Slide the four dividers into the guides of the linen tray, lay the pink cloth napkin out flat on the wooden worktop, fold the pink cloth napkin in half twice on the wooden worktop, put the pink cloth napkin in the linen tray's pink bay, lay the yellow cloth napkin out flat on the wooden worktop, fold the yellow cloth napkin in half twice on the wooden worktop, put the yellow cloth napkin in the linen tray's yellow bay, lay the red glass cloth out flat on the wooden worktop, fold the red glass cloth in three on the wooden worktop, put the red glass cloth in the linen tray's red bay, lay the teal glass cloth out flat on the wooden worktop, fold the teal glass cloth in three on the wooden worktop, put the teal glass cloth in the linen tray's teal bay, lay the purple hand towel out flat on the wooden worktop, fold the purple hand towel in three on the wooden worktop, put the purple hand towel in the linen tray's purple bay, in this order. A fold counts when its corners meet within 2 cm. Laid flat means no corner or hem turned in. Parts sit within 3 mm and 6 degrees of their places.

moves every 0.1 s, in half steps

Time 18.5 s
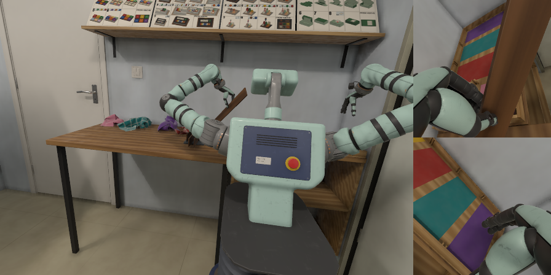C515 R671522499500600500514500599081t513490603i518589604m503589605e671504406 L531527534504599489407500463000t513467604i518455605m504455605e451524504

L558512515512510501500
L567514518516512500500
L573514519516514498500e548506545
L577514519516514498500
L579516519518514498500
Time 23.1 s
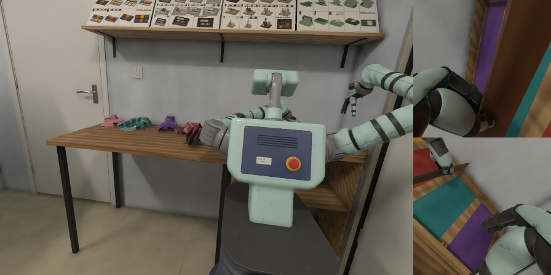C515 R671523499500600500514500599081t513490603i518589604m503589605e671504406 L638562567520584551403509522000t511468604i518456605m502455605e542545525

L496502497500498498500
hold
hold
Lt504467481
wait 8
Lt505467481m502514491
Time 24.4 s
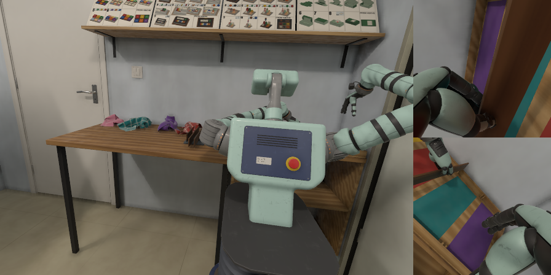C515 R671523499500600500514500599081t513490603i518589604m503589605e671504406 L638563567520584551403510521000t511468604i518456605m502455605e541546525

hold
hold
hold
hold
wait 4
Lt505473486i498518490m500511494
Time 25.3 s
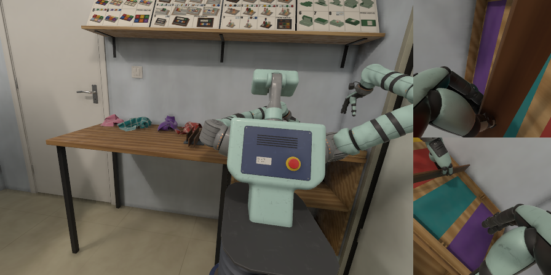C515 R671523499500600500514500599081t513490603i518589604m503589605e671504406 L638563567520584551403510521000t511468604i518457605m504454605e541546525

Lt505477489i498516492m500510495
Lt504480491i499514493m501509495
Lt503482493i498512494
Lt503483494i499511495m501508496
Lt503484494i502509496m500506497
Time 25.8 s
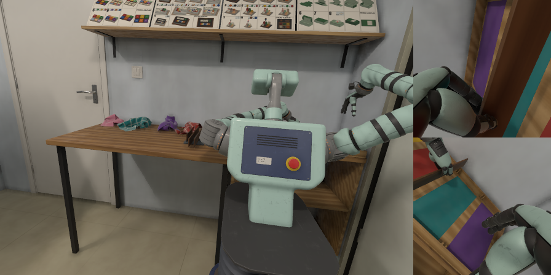C515 R671523499500600500514500599081t513490603i518589604m503589605e671504406 L638563567520584551403510521001t511469604i515456605m504455605e541546525

Lt503484494i503508497m499504498
Lt503485495
Lt502486495i500509496
Li499510496
Lm501505497
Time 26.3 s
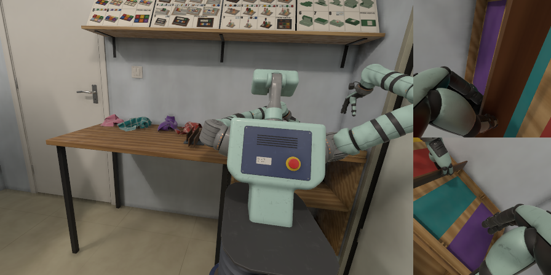C515 R671523499500600500514500599081t513490603i518589604m503589605e671504406 L638563567520584551403510521001t512469604i517455605m503455605e541546525

Lt502487495i500509496
hold
Lm500504498
hold
hold
